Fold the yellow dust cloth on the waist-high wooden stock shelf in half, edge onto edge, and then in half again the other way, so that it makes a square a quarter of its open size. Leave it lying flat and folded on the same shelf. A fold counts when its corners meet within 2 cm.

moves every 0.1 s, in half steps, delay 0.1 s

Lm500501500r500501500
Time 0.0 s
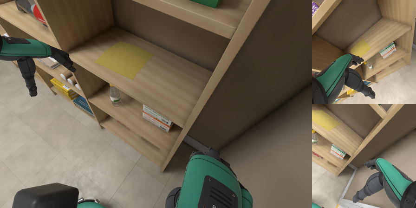C555 R515567257500600501555499583096t515488623i521606624m504606625r487607622l472604602e555543173 L434580324501600500445500416096t515512623i521394624m504394625r487393622l472396602e354578276

R500514502504498499500 L501494504500498500500t500494501i500506501m500506500r500506500l500504502
R500536508512496497500 L502488510500496500500t500489501i500511501m500512500r500512500l500509504
R503560512517494494500 L503482516502494500500t500488501i500512501m500512500r500512500
R503578516523492493500 L503478522502494500500t500487500i500512500m500512500r500512500
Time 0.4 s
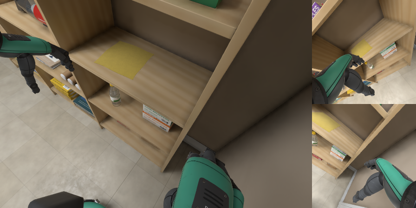C555 R515572259502600506553494584096t515488623i521606624m504606625r487607622l472604602e555545171 L435579325501600500447500415086t515504624i521403626m504403625r487402622l472402605e355577277

R502590518527492494500 L503472524502492500500t500488500i500511500m500512500r500512500l501506503
R502596518531490493500 L504468528502490500500t500488500i500511500m500512500r500512500l501510503
R502596518531490491500 L505466532502490500500t500488500i500511500m500512500r500512500l501512502
R502598520531490491500e489538470 L505464534502490498500t500493500i500503500m500501500r500505500l500509501
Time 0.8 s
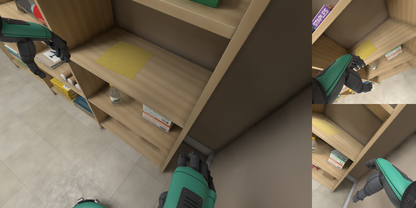C555 R516592264506596527547474584096t515488623i521606624m504606625r487607622l472604602e555554162 L435572331501600501453501412056t515489624i521418626m504418625r488417622l473412609e359575281

R502598520531490493500 L506462536502488498500t501479497i500510499m500504499r500504500l500507500
R502598520529490494500 L506462536504488499500t500499500i500502500m500503500l500503500
R502600520529490492500 L507464533504490499500t500493499i500507499m500505499l500503500
R502600520531490491500 L505466532502490500500t499508501i500498500m500501500
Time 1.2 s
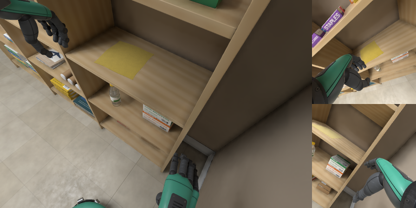C555 R516612269509588547539453580096t515488623i521606624m504606625r487607622l472604602e552564157 L437564339502600503460503408038t515477624i521425625m504423625r488423622l473420609e366571286

R502600518531488493500e474556504 L504468528502490500500
R502598518529490494500e472556512 L503472524502492500500
R502586518525492492500e471552517 L503478522502492500500
R501568514519492494500 L504482518502494500500
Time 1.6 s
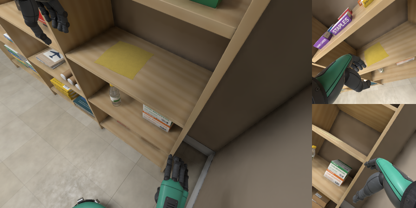C555 R517633274509575566530435570096t515488623i521606624m504606625r487607622l472604602e546576158 L438558345501600504467504406043t515482624i521424625m504423625r488423622l473421609e371567290

R502542508514494497500 L503486512502496500500
R500518502 L501494504
hold
hold
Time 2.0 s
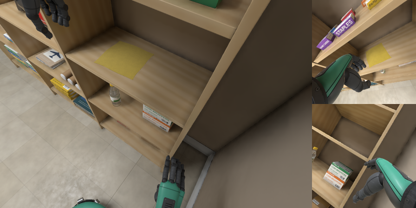C555 R517640276509569572526429565096t515488623i521606624m504606625r487607622l472604602e542582160 L438556347502600505469505405044t515482624i521424625m504423625r488423622l473421609e374565291

R500500500
R500508500e494518491 L500508500e502512502
R498520500e488538482 L500520502e507528503
R498532498498500500500e485554479 L500534502e509542504
R500540500e485562481 L500542502e507548505
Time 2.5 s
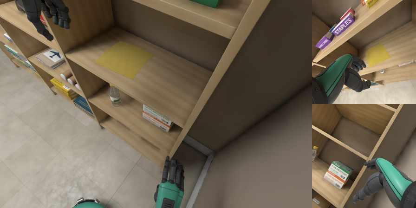C555 R517643276509569572526429565096t515488623i521606624m504606625r487607622l472604602e541586159 L438558347502600505469505405044t515482624i521424625m504423625r488423622l473421609e374568291

R500552500e482568483 L500552500e505556505
R498552500e483566487 L500552500498500500500e505556505
R500544500e490558490 L500544500e506550507
R500540500e494554491 L502540500e506548509
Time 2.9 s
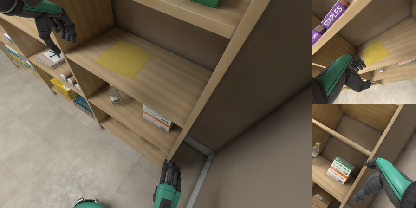C555 R517654276509570571526430566096t515488623i521606624m504606625r487607622l472604602e537600155 L438569347501600504469504405044t515482624i521424625m504423625r488423622l473421609e375580292

R500540500e494554491 L500540500e506548509
R498540500e494554491 L500542500e504548509
R498540500e494554491 L500542500e504550509
R498542500e494554491 L500542500e506550511
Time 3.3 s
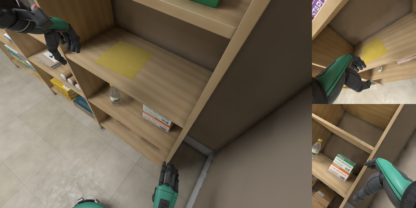C555 R517663276509570571526429566096t515488623i521606624m504606625r487607622l472604602e536612153 L439579347501600504469504405044t515482624i521424625m504423625r488423622l473421609e376590294

R498540500e494552493 L500538500e506550511
R500538500e494550493 L500538500e506548511
R500540500e492552492 L500540500e506548511
R500540500e492554492 L500540500e506550511
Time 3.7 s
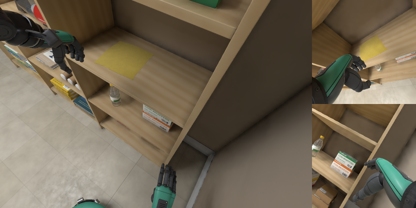C555 R517672276509570571526430566096t515488623i521606624m504606625r487607622l472604602e534624152 L439588348501600504469504405044t515482624i521424625m504423625r488423622l473421609e377601296

R500540500e490554490 L500538498e507550513
R498536500e488554490 L500536498e507548513
R498530502e487554488 L498532498e509546514
R500524502502498500500e489552486 L498524498e512542518
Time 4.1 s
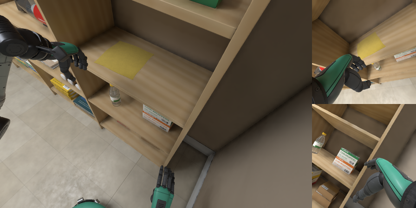C555 R517681276509570571526430566096t515488623i521606624m504606625r487607622l472604602e532635150 L439597347502600504469504405044t515482624i521424625m504423625r488423622l473421609e379612299

Re484542485 L500512498502500500500e510528516
L500500498
R500496500 L497494497
hold
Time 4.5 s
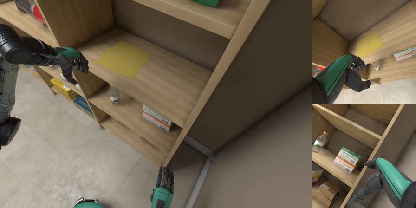C555 R517684276509569571526429566096t515488623i521606624m504606625r487607622l472604602e530644147 L439600347502600505469505405044t515482624i521424625m504423625r488423622l473421609e381619302

L500504500
hold
hold
Lt500505501i499494501m500507497r500503499
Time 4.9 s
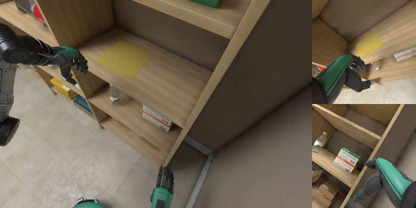C555 R517684276509569572526429566096t515488623i521606624m504606625r487607622l472604602e529643147 L438599347502600505469505405044t515482624i521424625m504423625r488423622l473421609e380618302

Lt500515502i497484502m501523484r500517492l501510499
Lt500523500i495478500m501529468r501533473l504527489
Lt501523498i496478497m502524457r502532456l506537468
Lt501516497i497486497m501511470r501518456l505527455
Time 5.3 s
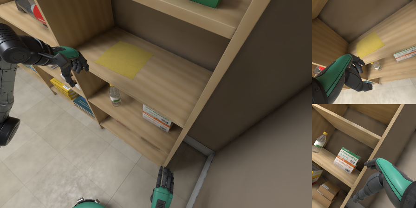C555 R517684276509569572526429566096t515488623i521606624m504606625r487607622l472604602e529643147 L438599347502600505469505405055t514497626i518408627m505446608r489442611l474434607e380618302

Lr500505475l502511464
Lm500500494r501500493
Lr501500498
R498504500e485510495 L500504500r501500498l500500498
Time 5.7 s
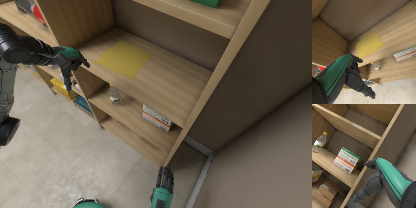C555 R517684276509569572526429566096t515488623i521606624m504606625r487607622l472604602e529643147 L438599347502600505469505405071t515512623i515396624m506457577r489461569l479461561e380618302

R498516500e464532487 L500518502e497514503
R498534498e451554482 L501538504498500500500r500500498e494530510
R498550498498500502500e441568482 L503554503r500499499e488542513
R500556502e429572485 L503556503r500499499e480542513
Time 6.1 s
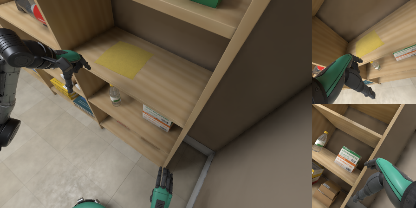C555 R517688276509570571526429566096t515488623i521606624m504606625r487607622l472604602e523650145 L438604347502600504469504405071t515513623i515396624m506457575r490461567l478461559e379622302

R500548502e426568490 L500548500500500500500e480536513
R498538500502500500500e414564492 L497540497e483532514
R498530500504500499500e405560496 L499530496e487530517
R500518502e442550498 L499518496502500500500e496526521
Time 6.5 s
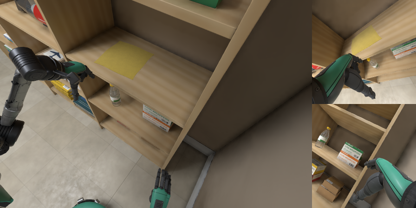C555 R517699276508570571526430567096t515488623i521606624m504606625r487607622l472604602e506665143 L439615348501600504469504405071t515513623i515396624m506457575r490460566l478461559e375630305

R503500503e471528500 L497500497e499512515
R500492502502500500500e482510502
Re484500503
hold
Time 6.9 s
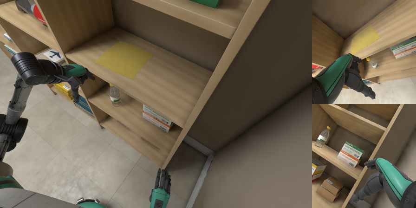C555 R517701276508569572526429566096t515488623i521606624m504606625r487607622l472604602e498672143 L438616347502600505469505405071t515513623i515396624m506457575r490460566l478461559e375633308

R500504500
E500497
E501479
E504448
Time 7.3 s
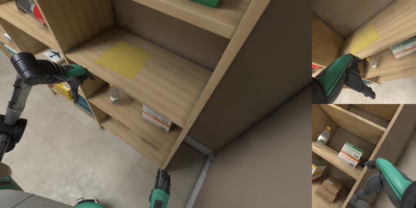C555 R517701276509569572526429566096t515488623i521606624m504606625r487607622l472604602e497672143 L438617347501600505469505405071t515513623i515396624m506457575r490460566l478461559e375633308

E506415
E507394
E507392
E506410
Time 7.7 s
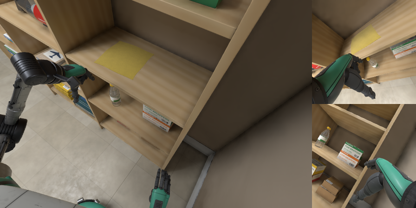C555 R517701276509569572526429566096t515488623i521606624m504606625r487607622l472604602e497672143 L438617347501600505469505405071t515513623i515396624m506457575r490460566l478461559e375633308

E504443
hold
hold
hold
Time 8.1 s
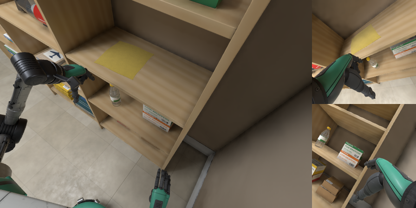C555 R517701276509569572526429566096t515488623i521606624m504606625r487607622l472604602e497672143 L438617347501600505469505405071t515513623i515396624m506457575r490460566l478461559e375633308

hold
hold
hold
L504490513502500500500t500497501i500503501e494486503
L511482530504500497500t500492501i500508501e493470505
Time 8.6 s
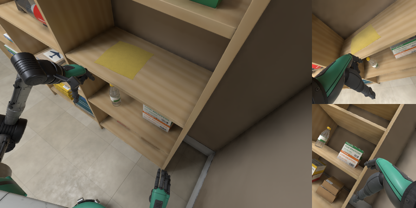C555 R517701276509569572526429566096t515488623i521606624m504606625r487607622l472604602e497672143 L438617347501600505469505405071t515512623i515396624m506457575r490460566l478461559e375633308

Re500500500 L516476546506502497500t500489501i500512501e495460509
L520474555t500489501i500510500e502458512
Re502502500 L524478565t500488500e517464517
L527482570t500488500i500507499e534474520
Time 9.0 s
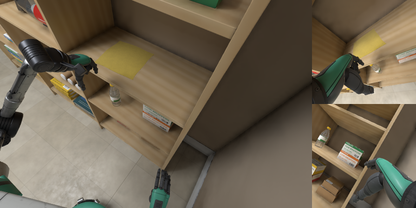C555 R517701276509569572526429566096t515488623i521606624m504606625r487607622l472604602e497671143 L442611358503600507468508405052t515500625i515410626m506457575r490460566l478461559e375625310

L531492574t500489500i500510500
L534496575498500500500t500490500i500511500
L534502575496500501500t500496500i500503500m500500499r500500499
L536504575496500501500t500501500i500501500
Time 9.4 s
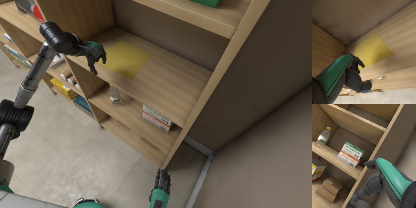C555 R517701276509569572526429566096t515488623i521606624m504606625r487607622l472604602e497672143 L450610374502600505468506405033t515487625i515421626m506457575r490460566l478461559e385620315

L536504575496500501500t500498500i500502500
L533506571496500501500t500498500i500504500
L532510565t500493499i500509499m500500498r500500498l501499498
L531514558500500500500t499500500i500501500m500500501r500500501l501500500
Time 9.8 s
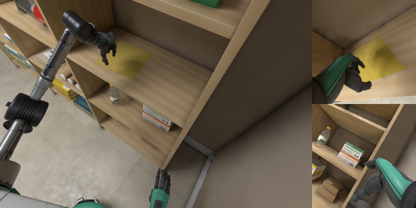C555 R517701276509569572526429566096t515488623i521606624m504606625r487607622l472604602e497672143 L457611389501600501468501405030t515485625i515423626m506457574r490460565l478461559e399614317

L529516550t499500500m500500501r500500501
L526518542t500501500
L522516533
L516512524
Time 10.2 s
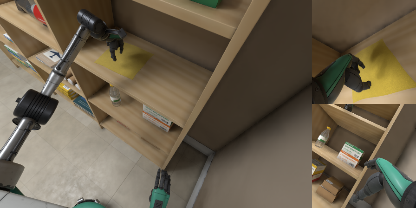C555 R517701276509569572526429566096t515488623i521606624m504606625r487607622l472604602e497672143 L463614399501600500468501405029t515484624i515423626m506457574r490460566l479461559e410609317

L510508512
hold
L500500500
hold
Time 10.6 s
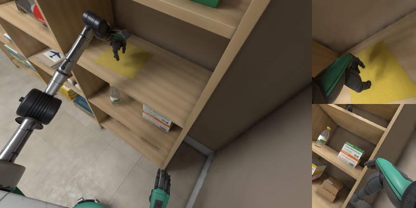C555 R517701276509569572526429566096t515488623i521606624m504606625r487607622l472604602e497672143 L465615402501600501468501405029t515484624i515423626m506457574r490460566l479461559e414607317

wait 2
L500502500
L500506500
L500510500
L500510498
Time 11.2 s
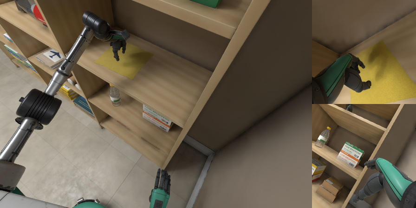C555 R517701276509569572526429566096t515488623i521606624m504606625r487607622l472604602e497672143 L465616402501600501468502405029t515484624i515423626m506457574r490460566l479461559e413608317

L500508498
L500510500
L500510500
L498510500
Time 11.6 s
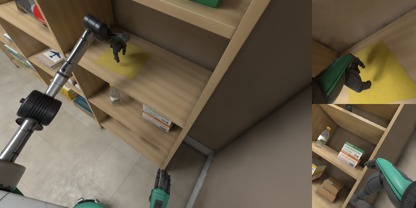C555 R517701276509569572526429566096t515488623i521606624m504606625r487607622l472604602e497672143 L465618402501600501468502405029t515484624i515423626m506457574r490460566l479461559e413609317

L498510500
L500510498
L500510498
L500510500
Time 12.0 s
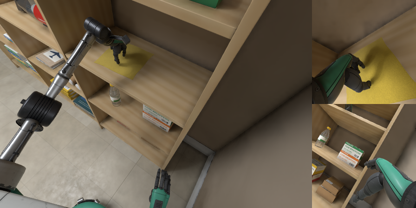C555 R517701276509569572526429566096t515488623i521606624m504606625r487607622l472604602e497672143 L465621402501600501468502405029t515484624i515423626m506457574r490460566l479461559e412611317

L500510500
L500500500
Li500499500
hold
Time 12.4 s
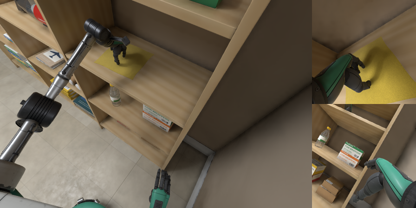C555 R517701276509569572526429566096t515488623i521606624m504606625r487607622l472604602e497672143 L465622402501600501468501405028t515483624i515423626m506457574r490460566l479461559e412612317

hold
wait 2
L500500498i499500500
L501502494t500500501
L503504485
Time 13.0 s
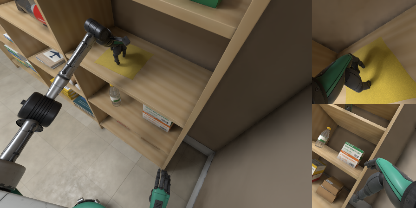C555 R517701276509569572526429566096t515488623i521606624m504606625r487607622l472604602e497672143 L465622401501600501468502405028t515483624i515423626m506457574r490460566l479461559e411612317

L505504471498502502500
L505506459498504502500t500503500
L505506450500504500500t501504500
L507506446500504500500i501500500
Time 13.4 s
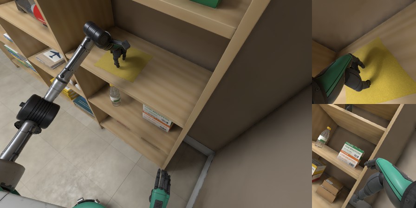C555 R517701276508569572526429566096t515488623i521606624m504606625r487607622l472604602e497672143 L466622394500600501467501406026t514481624i514423626m506457574r490460566l479461559e408616317

L509506446498504500500t502505501
L509506446498504500500
L509506446498504500500
L507506448t502505500
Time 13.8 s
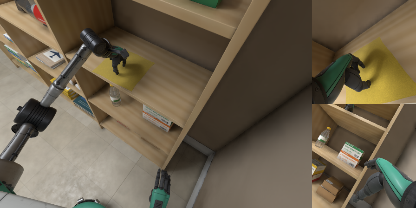C555 R517701276508569572526429566096t515488623i521606624m504606625r487607622l472604602e497672143 L467622383500600501464501407028t514482625i515423626m506457574r490460566l479461559e403621317

L507506458
L505506471t502505500
L503506485
hold
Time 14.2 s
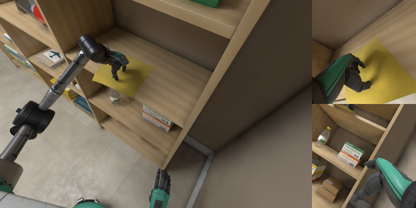C555 R517701276509569572526429566096t515488623i521606624m504606625r487607622l472604602e497672143 L468622375500600501463501407029t515484624i515423626m506457574r490460566l479461559e400624316

Li499500500
hold
hold
hold
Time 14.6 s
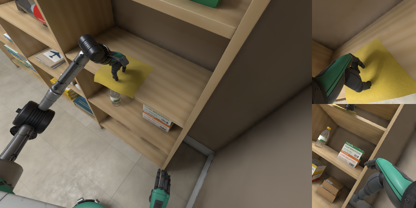C555 R517701276509569572526429566096t515488623i521606624m504606625r487607622l472604602e497672143 L468622375500600501463501407029t515484624i515423625m506457574r490460566l479461559e400624316

Lt502503500i500499500
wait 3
L500494498502500500500
L497482494504500499500t501502500
L490474492513500496500
L483474487521500494500t498498500
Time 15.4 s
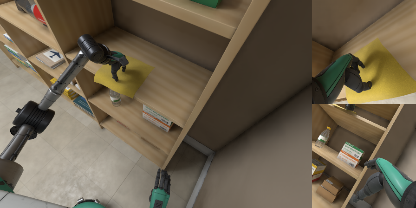C555 R517701276509569571526429566096t515488623i521606624m504606625r487607622l472604602e497672143 L468620374501600502463502407032t517486624i515422625m506457574r490460566l479461559e400624316

L477480484527498493500
L475484482533498492500t499498500
L474488480535498492500
L474488478535498490500t500499500
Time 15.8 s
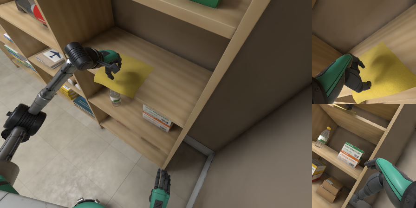C555 R517701276508569572526429566096t515488623i521606624m504606625r487607622l472604602e497672143 L464616372506597522465523409030t515485624i515422625m506457574r490460566l479461559e390628314

L474490478535498490500
L472490481535498492500e429506468
L474494480535498492500
L474498478533498490500
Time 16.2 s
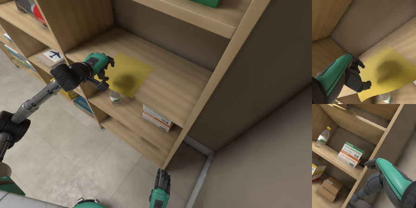C555 R517701276508569572526429566096t515488623i521606624m504606625r487607622l472604602e497672143 L458613369514587547469549419029t515484624i515422625m506457574r490460566l479461559e375631309

L472506479533498490500
L470512479535498492500
L470514477535498492500
L470516477535496492500e434434451
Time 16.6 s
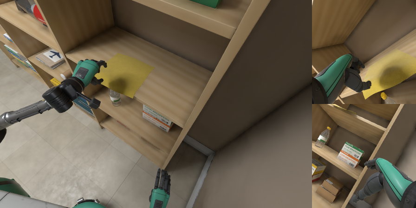C555 R517701276508569572526429566096t515488623i521606624m504606625r487607622l472604602e497672143 L451613365519570568475571434029t515484624i515422625m506457574r490460566l479461559e358629299

L470518479535496492500
L476518478535500490500
L482524481535500490500
L485530486535500490500
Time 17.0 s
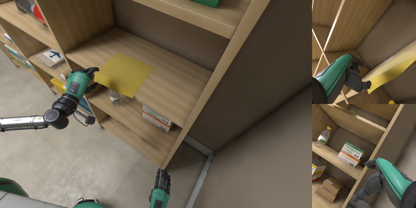C555 R517701276509569572526429566096t515488623i521606624m504606625r487607622l472604602e497672143 L445616361522548585482587455029t515484624i515422625m506457574r490460566l479461559e346607290

L487540498533498490500
L493544507531496490500
L501540518523496492500e514640485
L511530527515498495500e524612488
